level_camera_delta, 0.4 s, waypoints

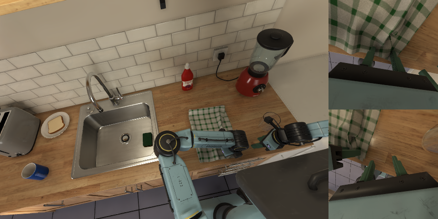R 372 802 260, -31 94 15, 76 15 63, 50. L 245 843 226, 10 99 3, 95 -11 30, 43. Camera 1773, -11 85 52, 99 13 0

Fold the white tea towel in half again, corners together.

R500500500 L496501498500500499490
